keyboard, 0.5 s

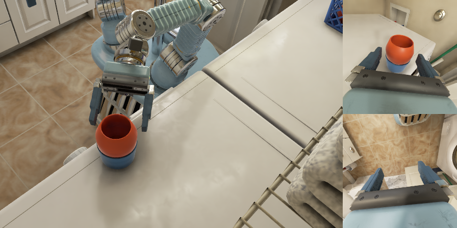R -430 740 1015, 0 100 0, 71 0 -71, 94. L -54 587 413, -9 26 -96, -100 0 9, 94. Camera 1645, 7 80 60, 100 -9 0

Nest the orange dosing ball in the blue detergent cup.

L> d4 r7 w50
